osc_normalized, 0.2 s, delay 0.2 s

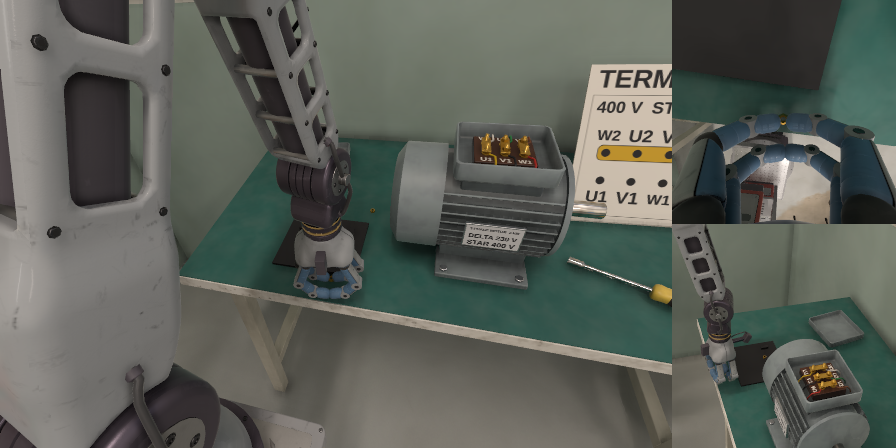R 634 -71 22, 0 0 -100, 17 -99 0, 5, tips 19 -11 130, 18 10 130, -18 7 130, -18 -5 130. Base. Camera 275 -214 535, 70 23 -68, 25 -96 -7

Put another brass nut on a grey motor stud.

[0.001, 0.000, 0.022, 0.000, 0.000, 0.000, 1.00, 0.000, 0.000, 0.000, 0.000, 0.000, 0.000, 0.000, 0.000, 0.000, 0.000, 0.000, 0.000, 0.000, 0.000, 0.000]
